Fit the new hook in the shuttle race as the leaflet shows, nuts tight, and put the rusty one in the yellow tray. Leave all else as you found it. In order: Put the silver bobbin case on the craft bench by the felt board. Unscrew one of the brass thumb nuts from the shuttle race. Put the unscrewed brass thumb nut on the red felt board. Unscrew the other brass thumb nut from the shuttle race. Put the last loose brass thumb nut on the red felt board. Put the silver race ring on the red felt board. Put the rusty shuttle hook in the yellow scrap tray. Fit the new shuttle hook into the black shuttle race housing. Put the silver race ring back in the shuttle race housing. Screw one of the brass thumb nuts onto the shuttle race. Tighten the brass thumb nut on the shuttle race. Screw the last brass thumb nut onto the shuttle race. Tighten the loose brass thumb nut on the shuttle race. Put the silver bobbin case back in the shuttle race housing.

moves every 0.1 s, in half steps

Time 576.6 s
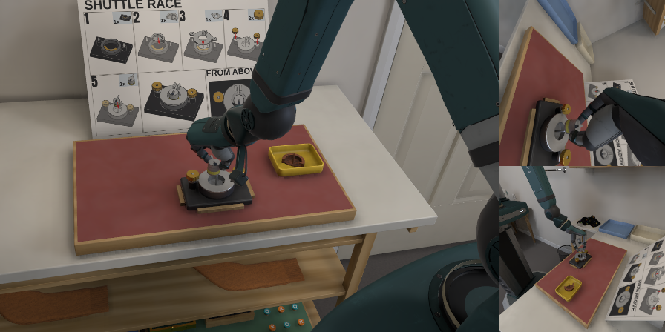C538 R494640436516591539412495548008t515530624i516562625m507544563e532511378

R507504504501502498500
R506504502
R504504501
R502504501
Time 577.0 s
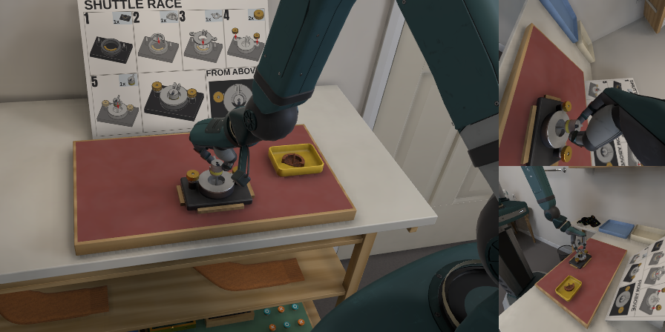C538 R495641437516591539412495548008t515530624i516562625m507544563e532511378

R502504501
hold
hold
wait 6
R500500500501498498500
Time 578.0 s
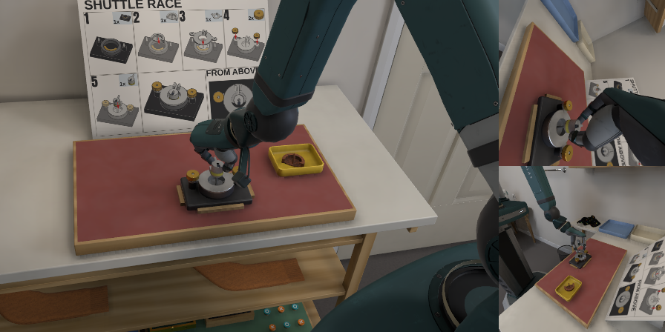C538 R496642437517591539413495548008t515530624i516562625m507544563e532512379

R500500500502496499500
R499502502502498499500
hold
R501502502
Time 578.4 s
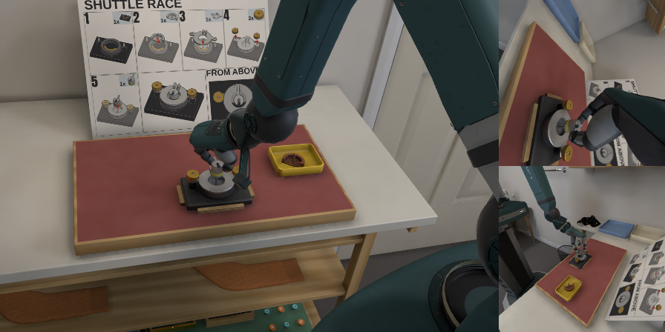C538 R496642437517590540412496547008t515530624i516562625m507544563e532512379

hold
hold
R500502500
R500504500
R500506500
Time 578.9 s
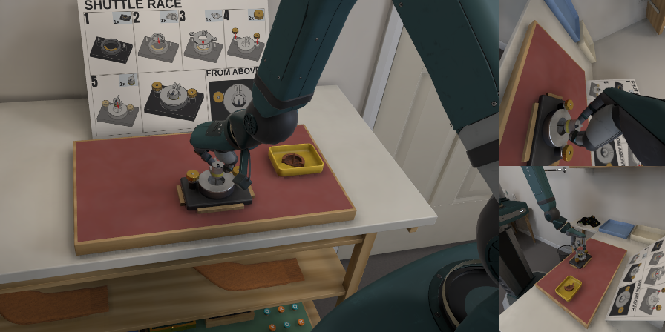C538 R496643437517590540412496547008t515530624i516562625m507544563e531512380

R500506500
R500506500
R500504500
R500504500
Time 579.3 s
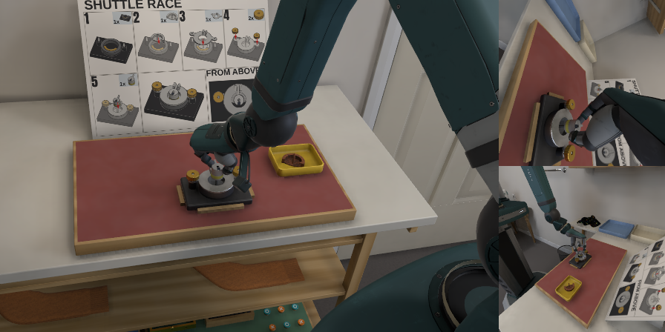C538 R496644438517590540412496547008t515530624i516562625m507544563e531513380

R500504500
R500504500
hold
hold
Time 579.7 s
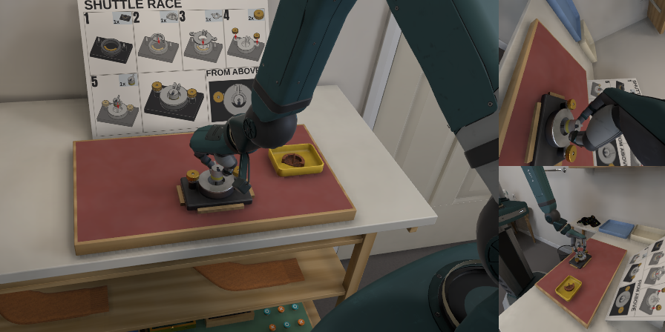C538 R496644438517590540412496547008t515530624i516562625m507544563e531514381

R500500500
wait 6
R500502500
hold
R501504498
R501504498
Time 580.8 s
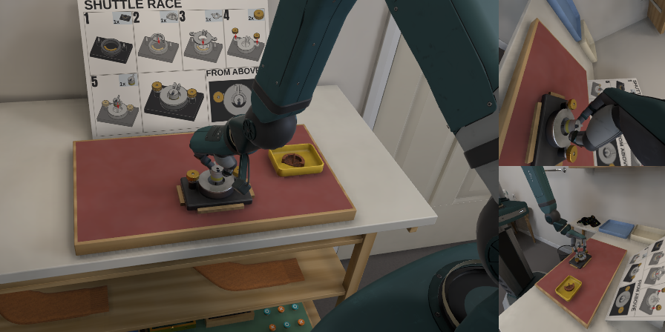C538 R496645438517590540412496547008t515530624i516562625m507544563e530514381

R501506498
R500506500
R500506500
R500506500
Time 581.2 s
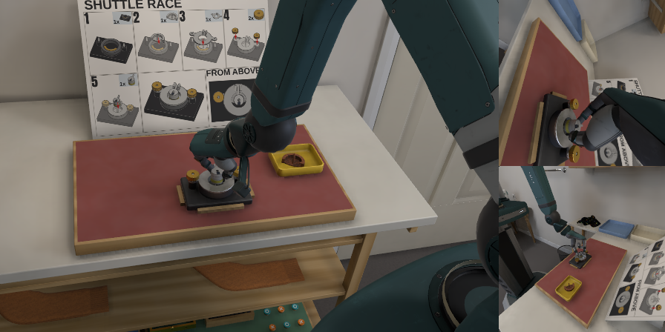C538 R496646437517590540412496547008t515530624i516562625m507544563e530515381

R500506500
R501504498
R501502498
hold
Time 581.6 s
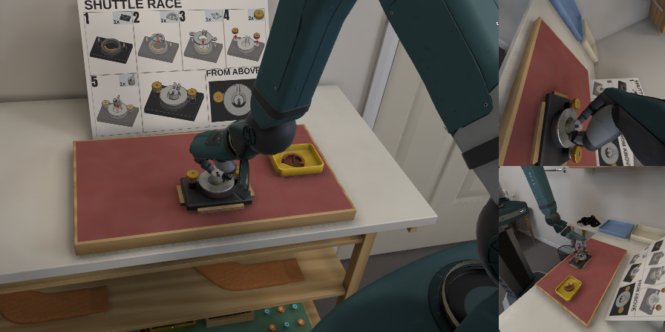C538 R496647437517590540412496547008t515530624i515562625m507544563e530516382

hold
hold
Rt502510498m500501499
R500500500
hold
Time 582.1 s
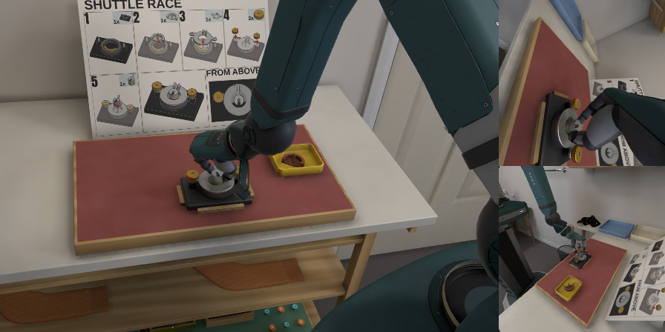C538 R496647437517590540412496547009t516530624i515562625m507545563e530516382

hold
hold
R500502500
R500504500
R500504500
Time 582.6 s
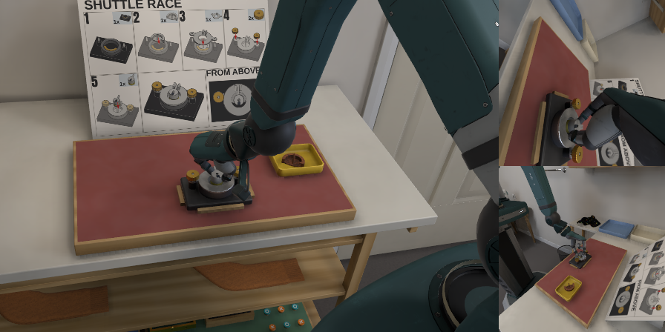C538 R496648437517590540412496547008t516530624i516561625m507545562e530516382

R500504500t501510497i502490497
R500504500
R500504500t500509497
R500504500
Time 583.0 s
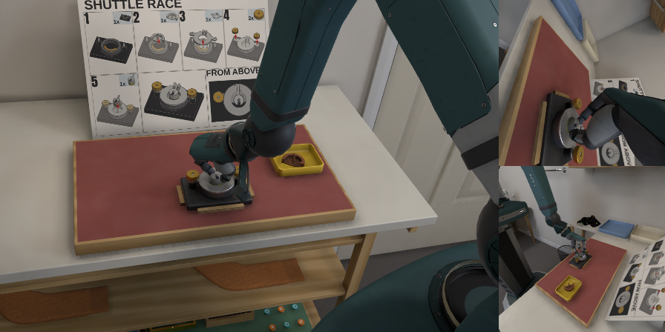C538 R496648437517590540412495547005t516533624i516559625m507545563e529517383

R501504498
hold
R501504498
hold
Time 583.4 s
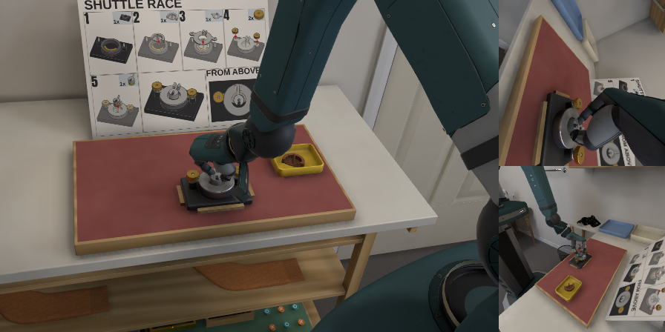C538 R496649437517590541412495547004t514533623i517558625m507545563e529517383

hold
hold
hold
hold
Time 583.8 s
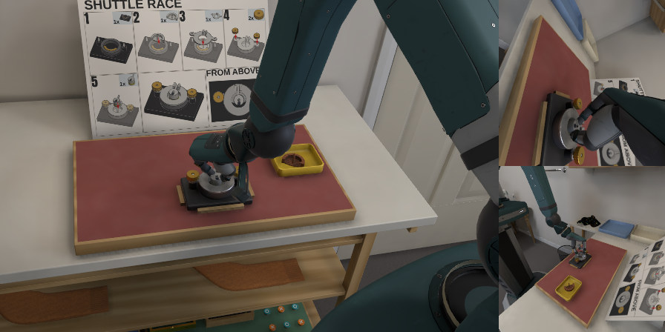C538 R496649438517590541412495547004t514533623i517558625m507546563e529517383

hold
hold
hold
hold
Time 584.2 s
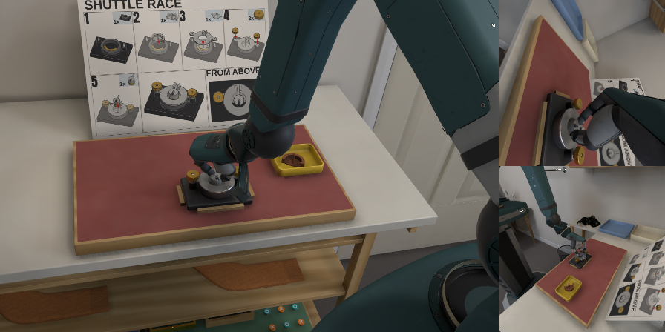C538 R496649438517590541412495547004t513533623i517558625m507545563e529517383

hold
hold
hold
hold
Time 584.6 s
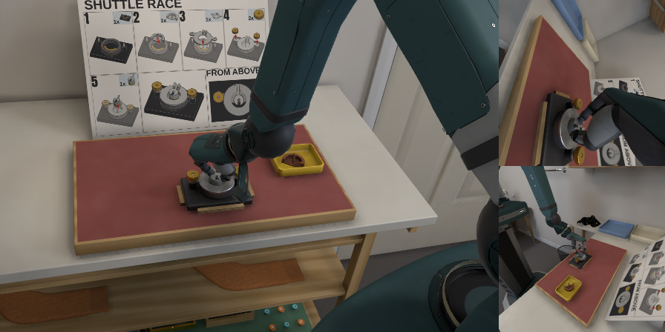C538 R496649438517590540412495547004t513533623i517558625m507545563e529517383

hold
hold
hold
hold
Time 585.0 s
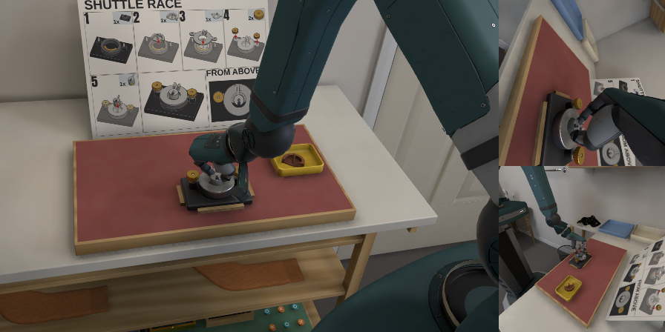C538 R496649438517590540412495547004t513533623i517558625m507546563e529517383

hold
hold
hold
hold
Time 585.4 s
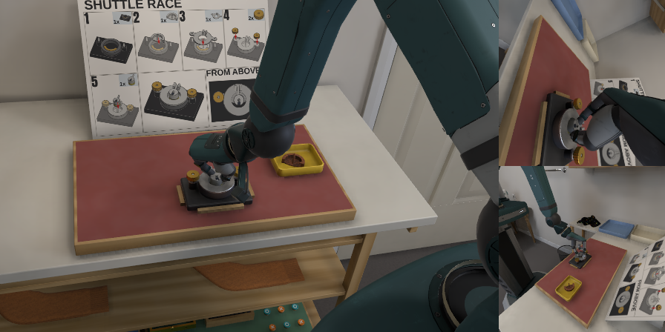C538 R496649437517590540412495547004t513533623i517558625m507545563e529517383

hold
hold
hold
hold
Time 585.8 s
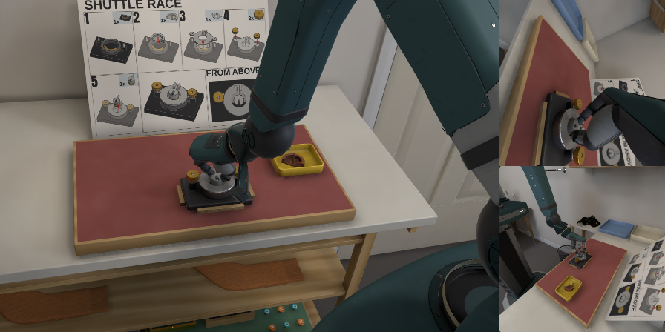C538 R496649437517590540412495547004t513533623i517558625m507545563e529517383

hold
hold
hold
hold
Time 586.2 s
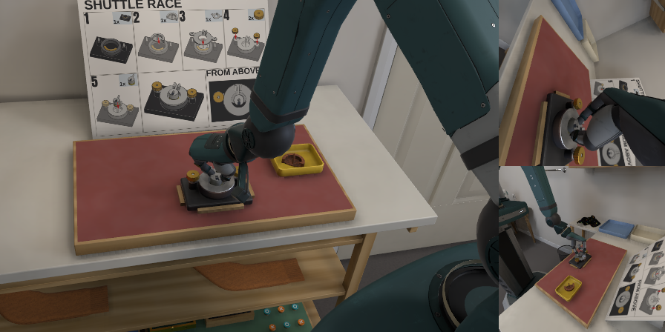C538 R496649438517590540412495547004t513533623i517558625m507545563e529517383

Rt502501500i500498499
Rm499499502
R501502498m499499503
R502502501i500497500m499499503
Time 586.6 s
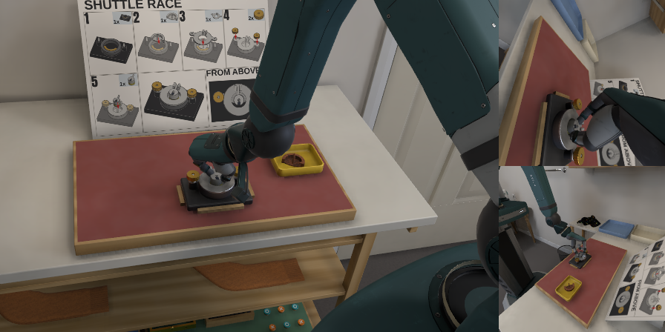C538 R496648437517590541412495547006t514531624i516560625m507545565e529517383

R502500501m500499502
R500500500m500499502
R498498499i500497499
R498496499
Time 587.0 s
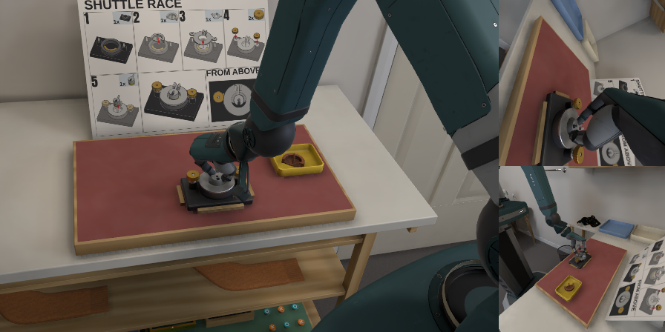C538 R496648437517590540412496547005t515531624i516559625m507544567e529517382

hold
R500496500
hold
hold
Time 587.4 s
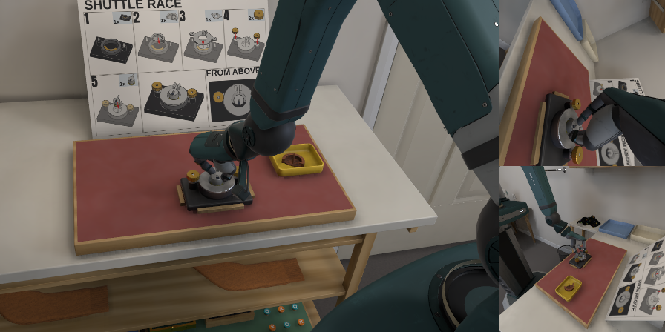C538 R496648437517590540412496547005t515531624i516559625m506544568e530516382

R500498500
hold
hold
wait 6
R500502500
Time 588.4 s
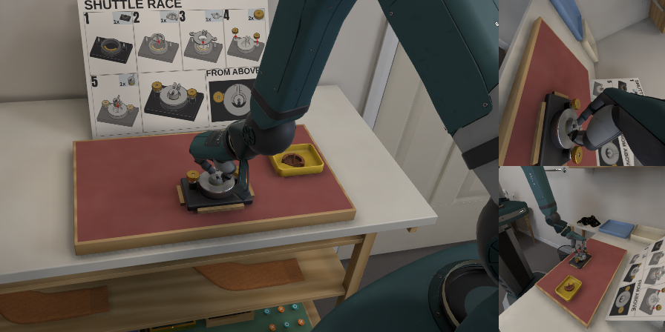C538 R496647437517590540412496547005t515531624i516559625m506544568e530516382

hold
R500504500
R500504500
hold
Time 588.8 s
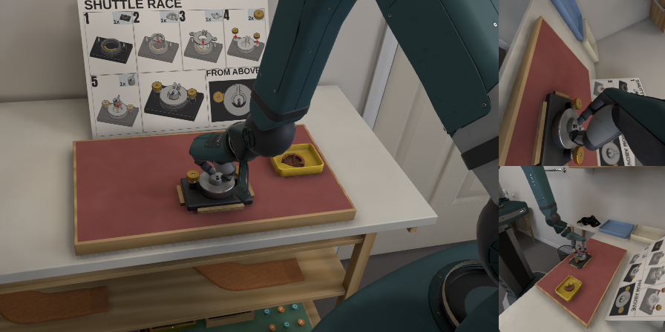C538 R496648437517590540412496547005t515531624i516559625m506544568e529517382

hold
hold
Rt500502500i500499500
Rt499500500i500499500
Rt500498500i500502500
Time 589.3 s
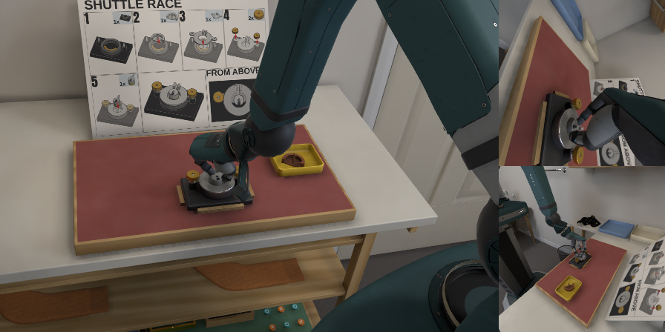C538 R496648437517590540412496547006t514530624i516559625m507544568e529517382

Rt500491500i499512500m500500502
Rt501489500i499514500m500500504
Rt501495500i499512500m499500505
Rt501499500i499508501
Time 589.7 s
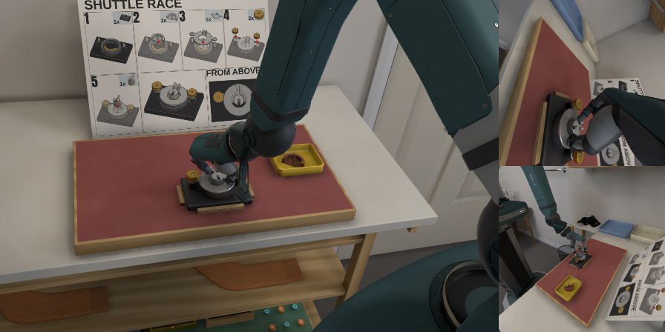C538 R496648437517590540412495547019t515522624i516568625m507543570e529517382

Rt500501500i500501500m500500503
hold
hold
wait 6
R500496500
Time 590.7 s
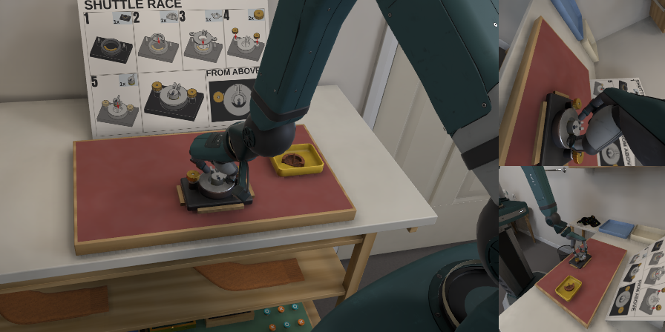C538 R496648437517590540412496547021t515522624i516572625m507543574e529517382

R501490502
R501486502
R501486502
R502488501
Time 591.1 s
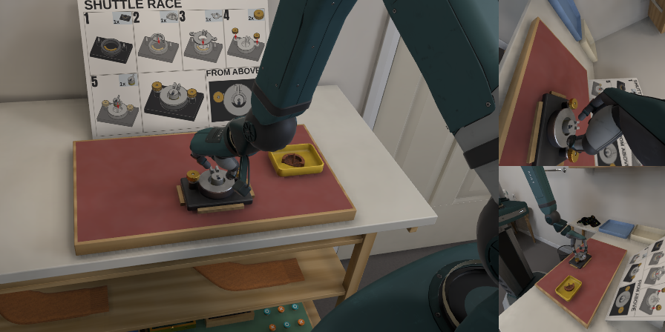C538 R496646438517590540412496547020t515522624i515572625m507543574e530515381

R501488502
hold
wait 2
Rt500505500i500496500
hold
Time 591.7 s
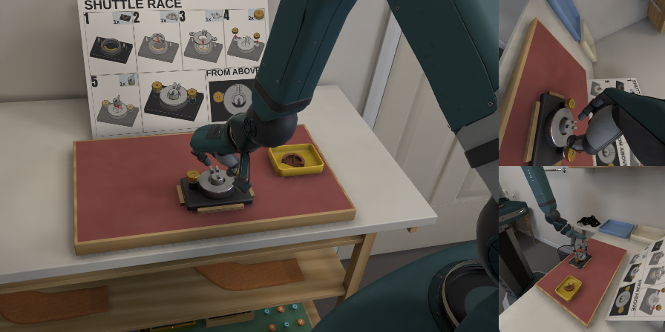C538 R496644438517590540412496547019t515523624i515571625m507543574e531514381

hold
Rt500504500i500496500
Rt500504500
Ri500496500
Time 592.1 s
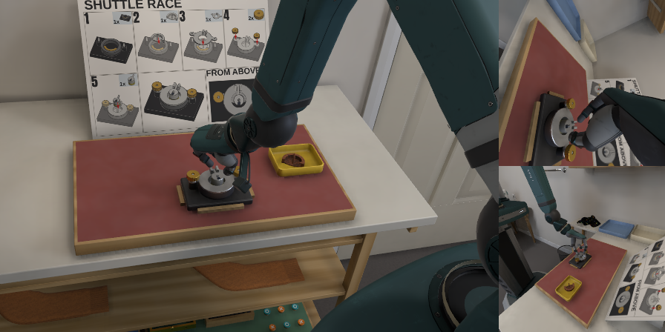C538 R496644438517590540412496547011t515529624i516566625m507543574e531514381

Rt500504500i500496500
Rt500503500i500496500
Rt500503500i500496500
Rt500504500i500496500
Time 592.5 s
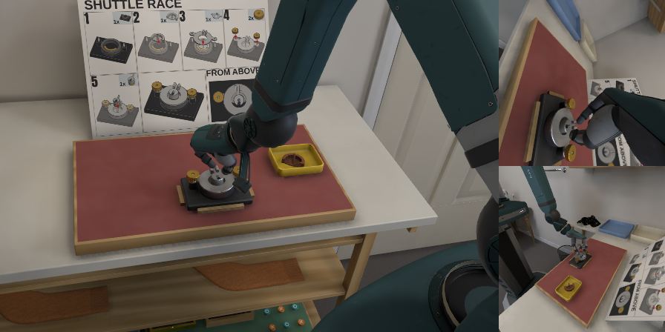C538 R496644438517590540412496547005t515533624i516561625m507543574e531514381

Rt500504500i500496500
Rt500504500i501496500
Rt500504500i501496500
Rt500504500i501495500
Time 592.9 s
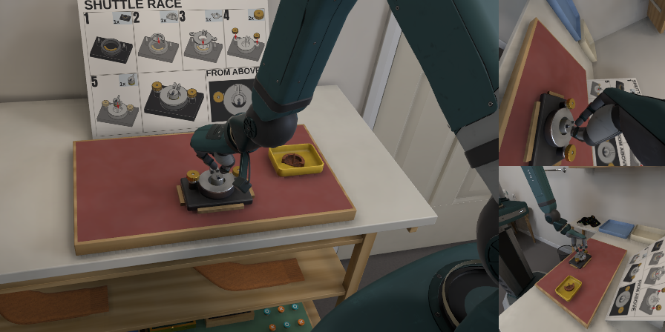C538 R496644438517590540412496547000t515537624i516557625m507543574e531514381

Rt500504500
Rt500504500i500495500
hold
Rt500507498i501493498m500500499
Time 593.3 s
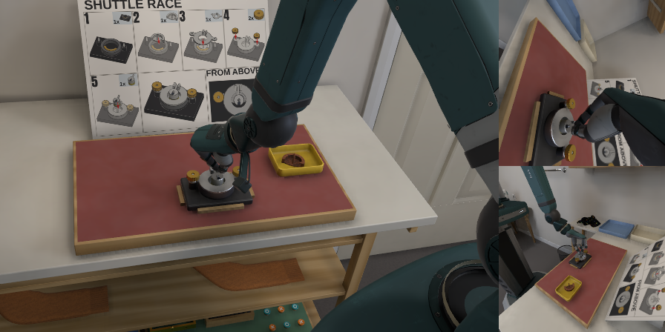C538 R496644438517590540412496547000t515540625i516553626m507543574e531514381

R500502500t501516494i503483493m500500497
R502504501t503525489i505475488
R502506501t503526488i505474487m500500497
R500506500m500500497
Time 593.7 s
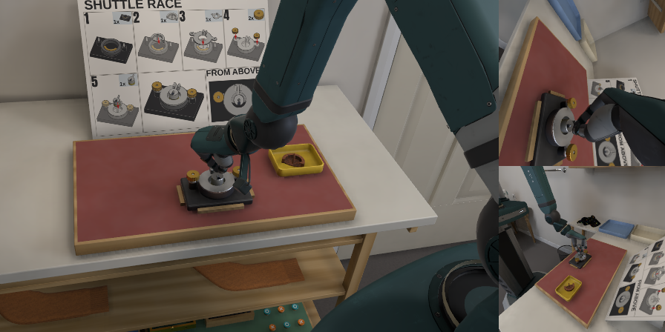C538 R496645438517590540412496547000t515542624i517551625m507544571e531514381

R500506500m500500497
R500506500m500500497
R500506500m500500497
R500508500m500500497
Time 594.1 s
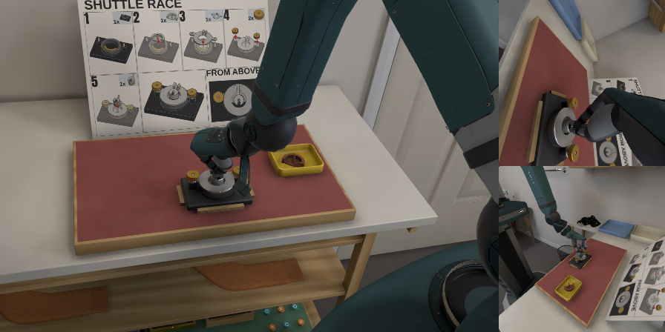C538 R496646438517590541412496547000t513543624i517551625m507544567e530515382

R500508500m500500497
Rm500500497
Rm500501498
Rm500501498
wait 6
R500504500
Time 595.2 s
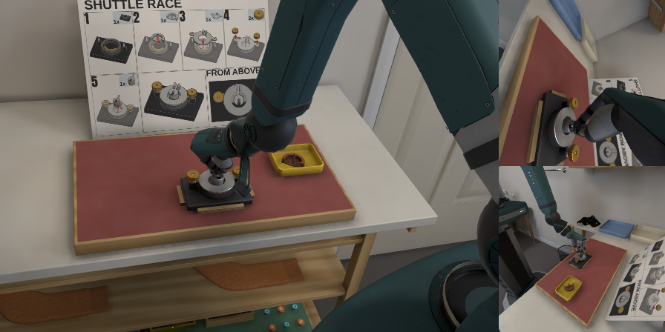C538 R496646438517590541412495547000t513543624i517551625m507545563e530516382

R501500498
R499496498
R499494498
R498494499t504522490i504477489
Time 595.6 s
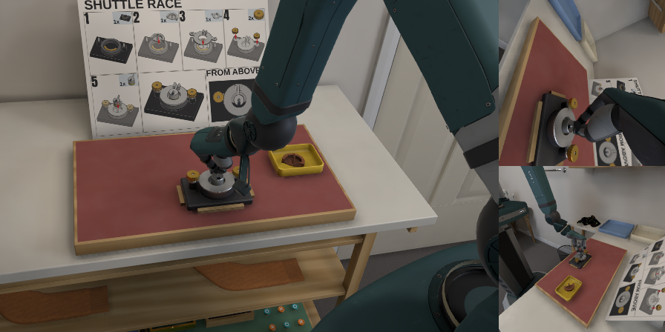C538 R496645438517590540412496547000t513543624i517551625m507545563e530515381

Rt505524490i505476488
Rt505525489i505475487
hold
Rt505524488
Rt504514493i503485493m500500502
Rt502495499i500505499m500498507
R501500498t502482500i499518500m500499507
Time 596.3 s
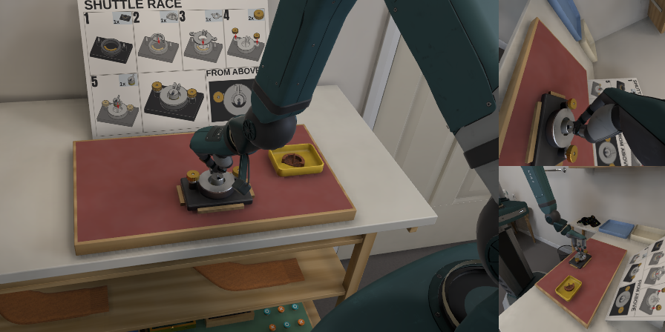C538 R496645438517590540412496547000t514542623i517551625m507544565e530515381

R499500498t501481501i498519500
Rm500500503
R498500499
R501502498m500500502
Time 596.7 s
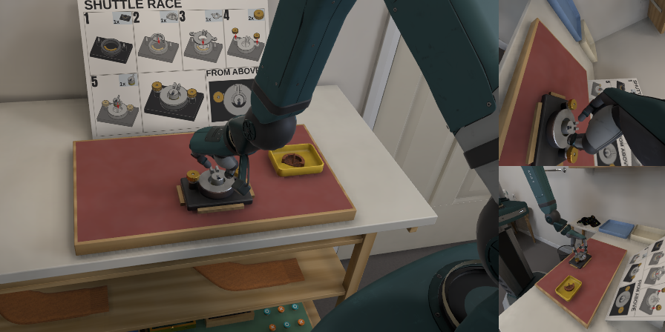C538 R496645438517590540412496547018t515524624i515570625m507543571e530515381

R501506498i500501500m500500502
R500508500m500500502
R500508500m500500502
R500510500
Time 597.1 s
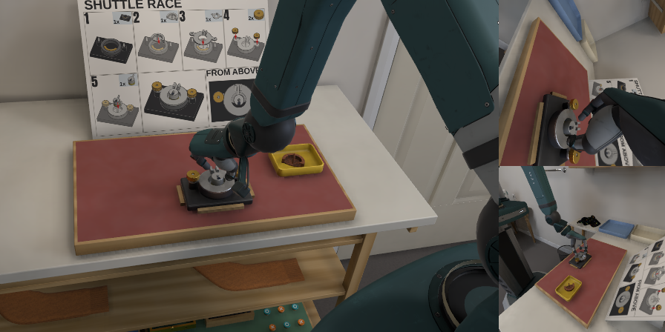C538 R496646438517590540412496547020t515522624i515571625m507543573e530516382

R500510500
R500508500
R500506500
hold
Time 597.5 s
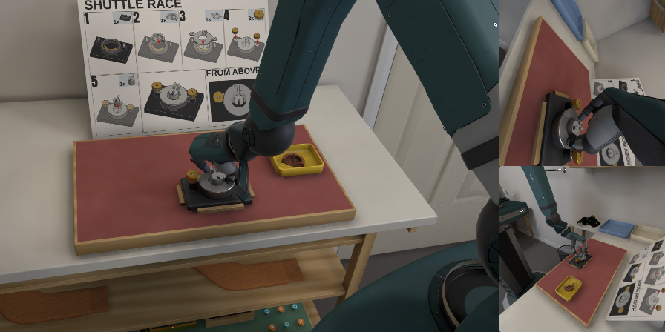C538 R496648437517590540412496547020t515523624i515571625m507543574e529517382

hold
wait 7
Rt500505500i500496500
hold
R498502499t500505500i500496500
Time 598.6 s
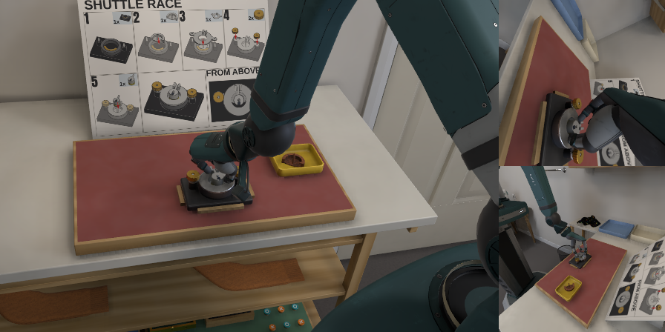C538 R496648437517590540412496547016t515525624i515569625m507543574e529517382

Rt501505500i500496500
Ri500496500
Rt501504500i500496500
Rt500504500i500496500
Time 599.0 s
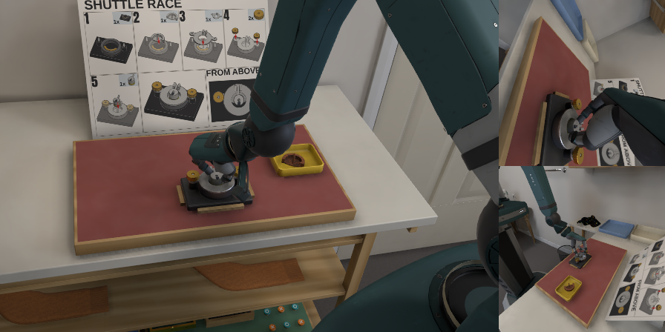C538 R496648437517590540412496547010t515529624i516565625m507543574e529517382

Rt500504500i499501500
R499502502t500505500
Rt500506500
Rt501507499
Rt501508499
Rt501508499
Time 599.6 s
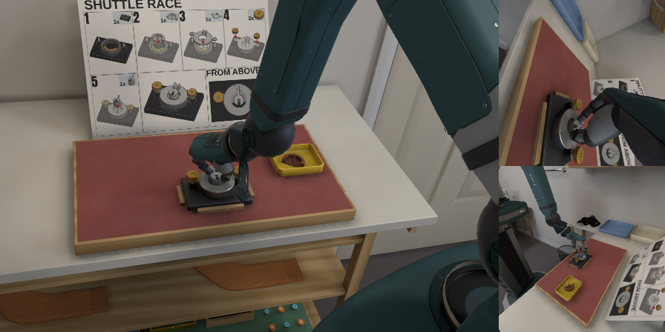C538 R496648437517590540412496547007t514533625i515566625m507543574e529517382

Rt501506498i500497499m499500500
Rt502507498i501495499m499500498
Rt502507498m500500497
Rm500500497
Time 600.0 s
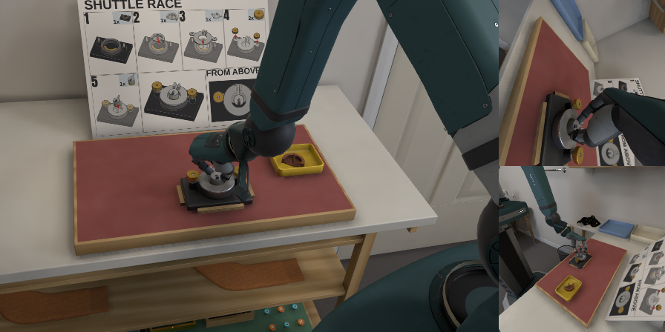C538 R496648437517590540412495547006t513533625i516565625m506544573e529517382

Rm500500497
Rm500500497
hold
hold
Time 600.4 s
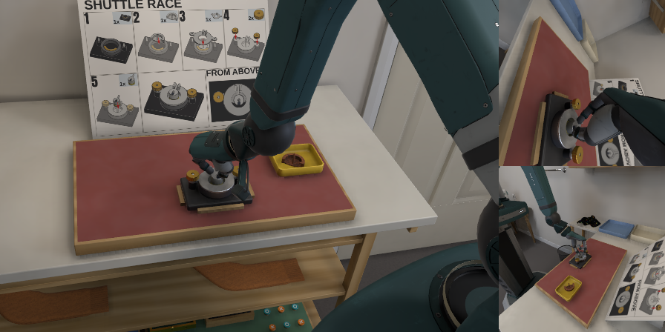C538 R496647437517590540412496547000t513539624i516562625m507544569e530516382

R498502499t502500500i499500500
R498494499t502491501i499505501m500500502
R498490499t502482501i499511501m499500505
R500488500t501480501i499512501m499500506
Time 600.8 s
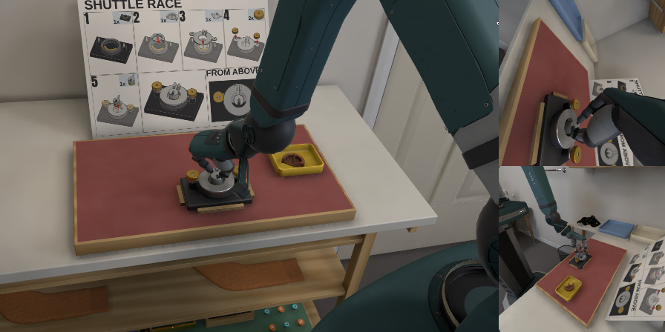C538 R496646437517590540412496547008t515532624i515567625m507543571e530515381

R500486500t500486500i500509500
R500482500
R500480500
R500480500
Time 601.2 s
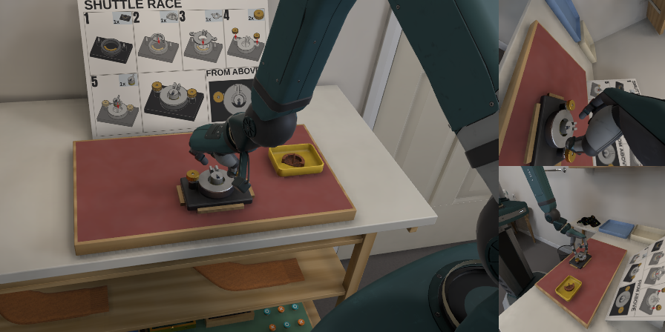C538 R496643437517590540412496547026t515518624i515576625m506543575e531513380

R500482500
R500482500
R500484500
R500488500
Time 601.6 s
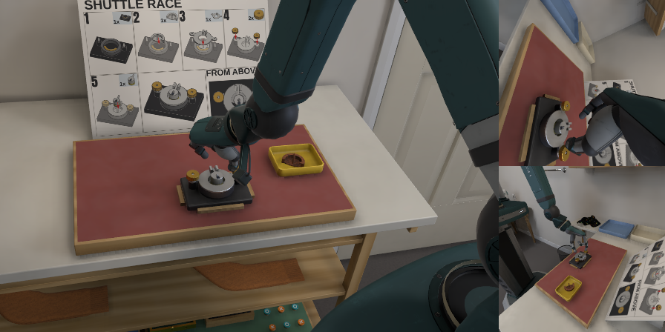C538 R496640437517590540412496547027t515518624i515576625m506543575e532510378

R500492500
hold
hold
hold
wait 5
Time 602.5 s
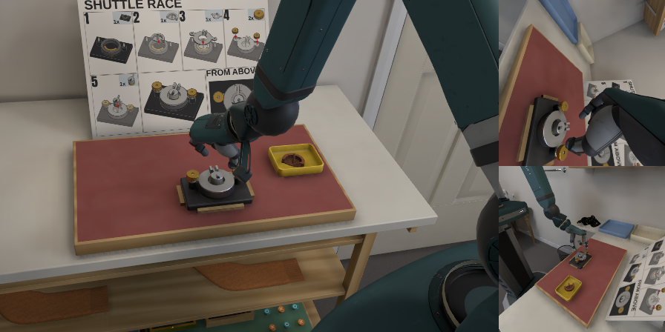C538 R496639437517590540412496547027t515518624i515576625m506543575e533510377

R501484498t500490500i500510500
R504466495t500478500i500522500
R504454493t500472499i500528498
R504454493t500478498
